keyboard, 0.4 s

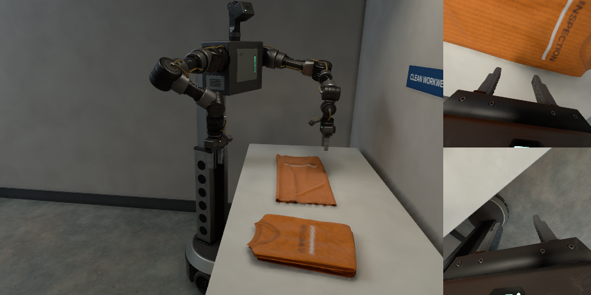R -31 498 1365, 0 100 0, -53 0 -85, 65. L 554 515 1670, 0 100 0, 11 0 99, 65. Base. Camera 684, 0 30 96, 100 1 0

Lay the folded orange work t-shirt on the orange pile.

R> d61 f7 w50 q4 L> a5 f4 s7
